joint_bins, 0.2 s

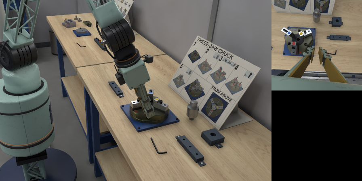R joints 60 24 118 37 32 93, 468 -546 112, 37 0 -93, -6 -100 -2, 20. Torso joints 28. Base. Camera 53 -1352 717, 35 79 -50, 92 -39 3

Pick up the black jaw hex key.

143 139 127 184 131 67 28 128 128 128 128
